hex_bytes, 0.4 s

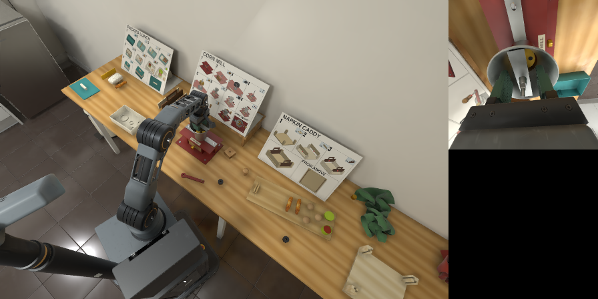R -76 953 739, 0 100 0, -61 0 -80, 45. Base. Camera 1121, 5 85 53, 100 -5 0

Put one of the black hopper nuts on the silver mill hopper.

84D7E557D7F5818855783800800800
